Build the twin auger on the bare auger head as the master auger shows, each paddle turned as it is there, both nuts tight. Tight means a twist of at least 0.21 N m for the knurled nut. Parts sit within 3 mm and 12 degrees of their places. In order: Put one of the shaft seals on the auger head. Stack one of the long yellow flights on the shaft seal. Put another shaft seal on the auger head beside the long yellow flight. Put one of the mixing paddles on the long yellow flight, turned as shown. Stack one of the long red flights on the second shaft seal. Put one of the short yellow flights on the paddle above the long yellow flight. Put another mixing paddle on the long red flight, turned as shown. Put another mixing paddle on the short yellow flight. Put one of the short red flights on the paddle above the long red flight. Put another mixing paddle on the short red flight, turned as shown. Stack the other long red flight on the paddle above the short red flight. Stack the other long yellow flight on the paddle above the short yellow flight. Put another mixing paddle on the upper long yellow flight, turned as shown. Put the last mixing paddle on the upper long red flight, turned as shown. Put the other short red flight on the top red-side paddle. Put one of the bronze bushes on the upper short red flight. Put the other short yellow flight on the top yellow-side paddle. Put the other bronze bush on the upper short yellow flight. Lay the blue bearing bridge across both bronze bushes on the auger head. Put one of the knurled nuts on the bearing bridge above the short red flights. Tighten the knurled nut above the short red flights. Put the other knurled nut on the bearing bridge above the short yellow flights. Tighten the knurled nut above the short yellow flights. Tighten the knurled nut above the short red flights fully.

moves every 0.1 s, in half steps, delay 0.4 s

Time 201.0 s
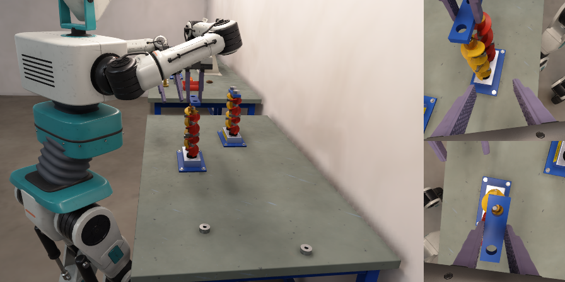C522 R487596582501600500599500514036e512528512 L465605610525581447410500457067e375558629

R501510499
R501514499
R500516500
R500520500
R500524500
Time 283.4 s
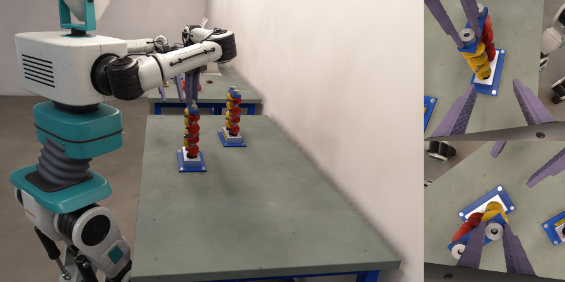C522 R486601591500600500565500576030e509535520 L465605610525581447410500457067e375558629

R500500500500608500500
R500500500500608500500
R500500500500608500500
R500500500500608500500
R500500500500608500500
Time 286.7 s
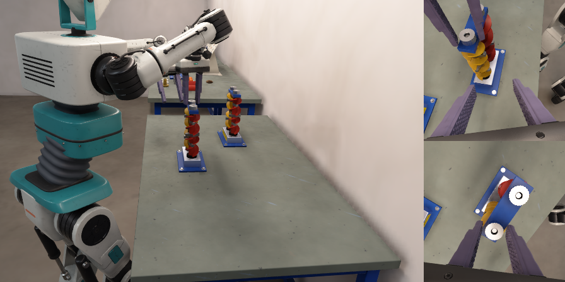C522 R486601591500600500415500448042e504521519 L465605610525581447410500457067e375558629

R500502500500408500500
R501500501500414500500
R500500500500448500500
R500500500
R500500500500498500500
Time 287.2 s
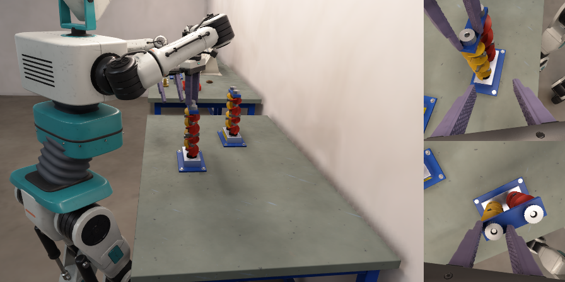C522 R486601591500600500464500407042e506525519 L465605610525581447410500457067e375558629

R500500500500500500475
hold
hold
hold
hold
hold
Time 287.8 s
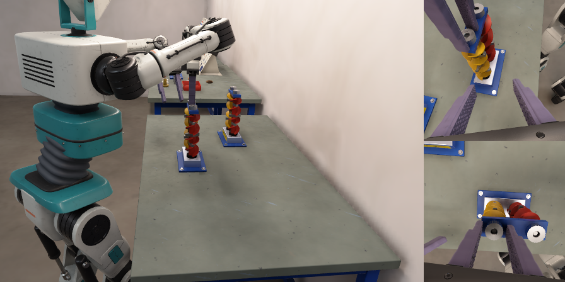C522 R486601591500600500505500400042e507527519 L465605610525581447410500457067e375558629

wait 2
R500500500500526500500
R500500500500552500500
R500500500500560500500
R500500500500562500500e492482500
R500500500500562500500
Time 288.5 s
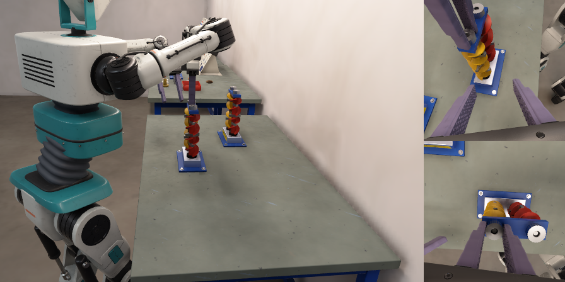C522 R486601591500600500504500400030e507527519 L465605610525581447410500457067e375558629

R500500500500562500500
R500500500500562500500
R500500500500558500500
R500500500500538500500
hold
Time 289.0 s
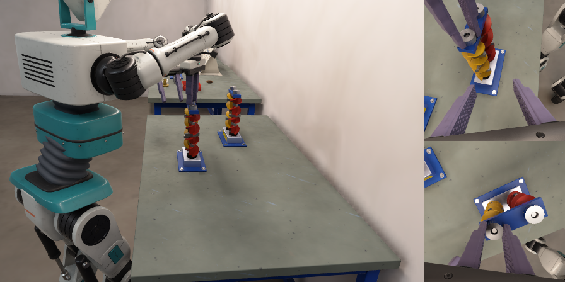C522 R486601591500600501452500412028e505524519 L465605610525581447410500457067e375558629

hold
R500500500500522500500
R500500500500538500500
R500500500500528500500
hold
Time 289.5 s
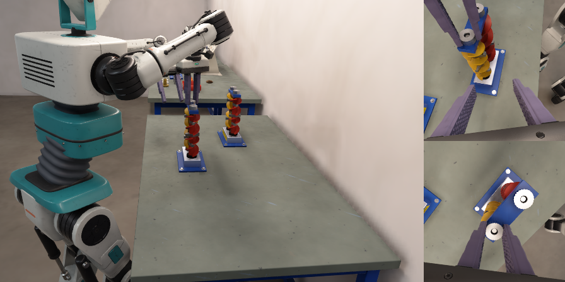C522 R486601591500600501422500437028e504522519 L465605610525581447410500457067e375558629

hold
R500498500499502501514
hold
R500498500500502500500
hold
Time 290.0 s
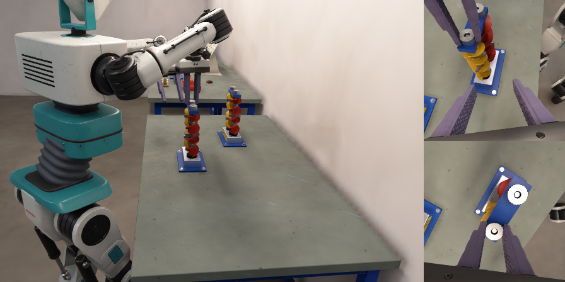C522 R486601591500600501413500451028e504521519 L465605610525581447410500457067e375558629

R500498500500498500500
R500488500500484500500
R501476499500470500500
R501472493500462500500
R502476482500462500500
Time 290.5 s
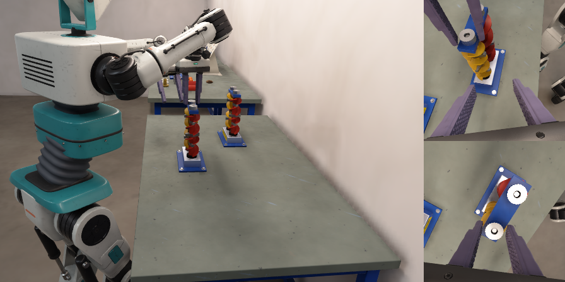C522 R486601591500600501412500452042e504521519 L465605610525581447410500457067e375558629

R505484462500462500500
R508492445500462500500
R509500438500462500500
R508506439500462500500
R505514456497462500500
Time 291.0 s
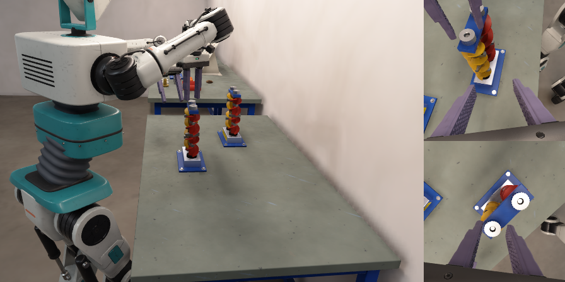C522 R486595589500600501428500430042e505520516 L465605610525581447410500457067e375558629

R503522477497462500500
R500528492499462501500
R500526497500458500500
R500516500500434500500
R501504501500406500500e504510501
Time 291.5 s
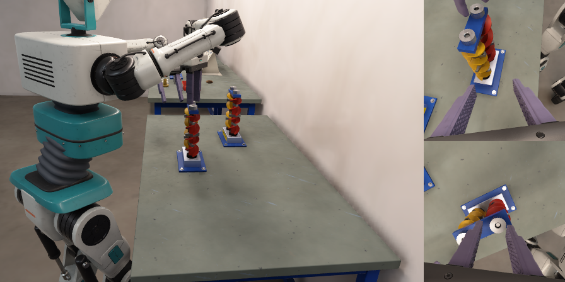C522 R488595575500600501455501410042e512521503 L465605610525581447410500457067e375558629

R500500500500394500500
R500500500500392500500
R500500500500392500500
R500500500500392500500
R500502500500392500500
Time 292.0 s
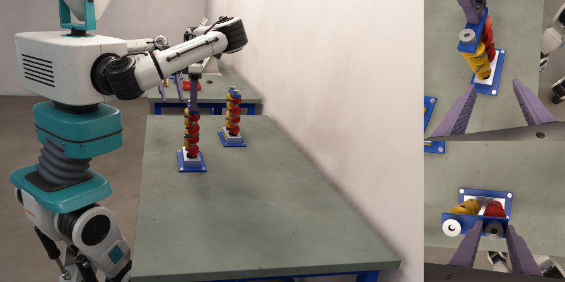C522 R488601573500600500517500401042e514526503 L465605610525581447410500457067e375558629

R500500500500392500500e503512503
R500500500501392501500
R500500500501400501500
R500500500500438500500
hold
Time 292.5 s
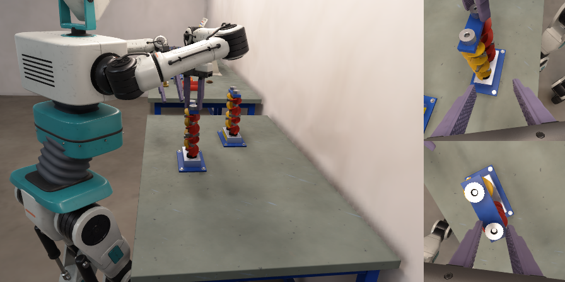C522 R488601573500600499594500465042e516531504 L465605610525581447410500457067e375558629

R500500500
R500500500500500500475
hold
R500500500
hold
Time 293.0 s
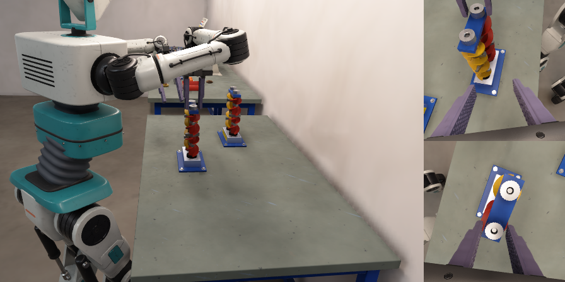C522 R488601573500600500594500533042e517533504 L465605610525581447410500457067e375558629

hold
hold
hold
hold
R500500500500520500500
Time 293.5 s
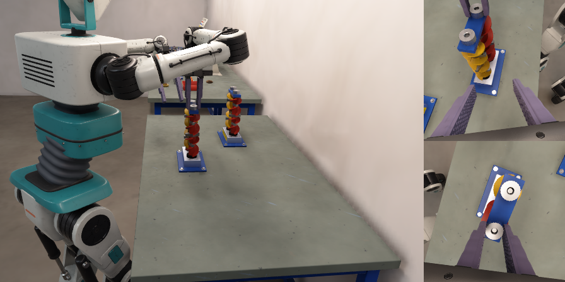C522 R488601573500600500594500533029e517534504 L465605610525581447410500457067e375558629

R500500500500540500500
R500500500500548500500e497488497
R500500500500486500500
hold
hold
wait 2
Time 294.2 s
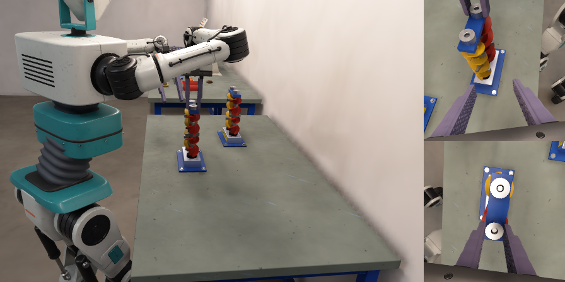C522 R488601573500600500599500512031e516532504 L465605610525581447410500457067e375558629

R500500500500500500514
R500496500499500501524
R500476500
R499452496
R499442470
R499444445
R498458424
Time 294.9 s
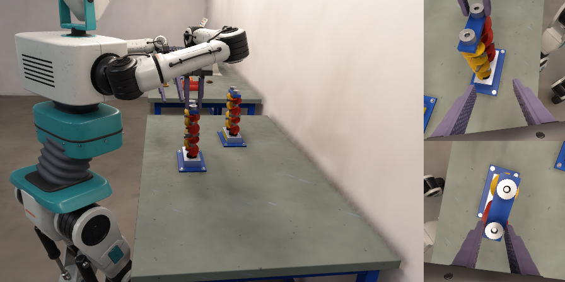C522 R488600573500600499597501525048e517533504 L465605610525581447410500457067e375558629

R496470414500500500500
R498480409
R498486412
R498492426
R499496448
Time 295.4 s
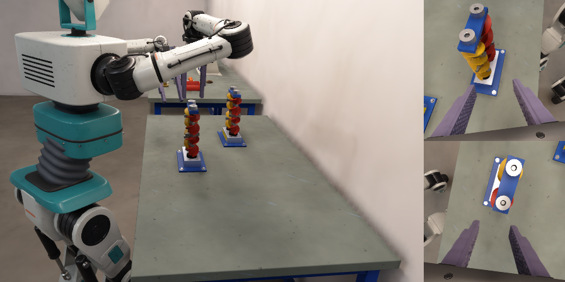C522 R488586560500600500597500525054e518528494 L465605610525581447410500457067e375558629

R499500473
hold
R500500500
hold
L499498501
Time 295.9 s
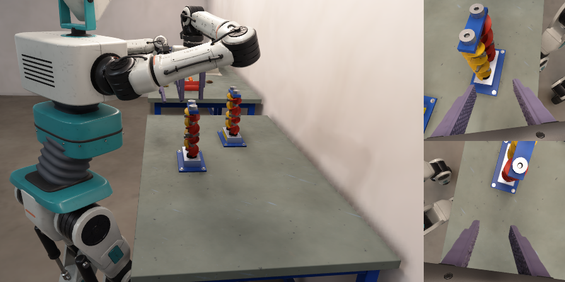C522 R487583541500600500597500525054e520530475 L465605610525581447410500457067e375558629

L491494517
L483490537
L476484552
L471480559
L476484552
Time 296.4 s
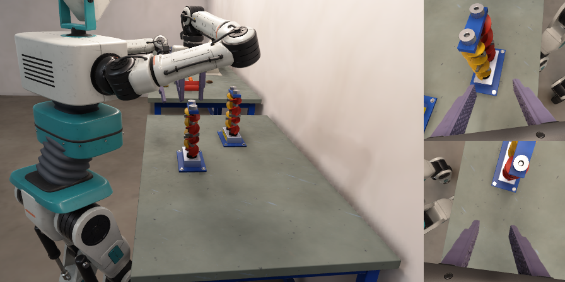C522 R487583540500600500597500525054e520530475 L465605610525581447410500457067e375558629

L483488537
L490494518
hold
hold
hold
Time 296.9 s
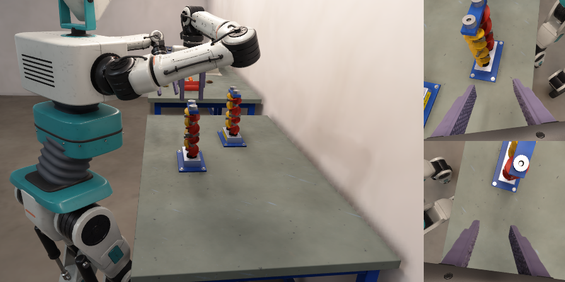C522 R487583540500600499597500525054e520530475 L458601624525581447410500457067e373556630

hold
hold
hold
hold
hold
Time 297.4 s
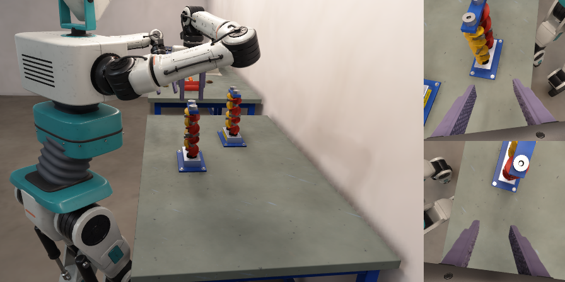C522 R487583540500600499597500525054e520530475 L458600626525581447410500457067e373555630

hold
hold
hold
hold
hold
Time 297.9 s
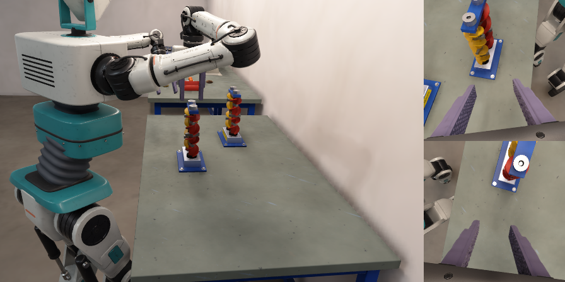C522 R487583540500600499597500525054e520530475 L458600626525581447410500457067e373555630

done
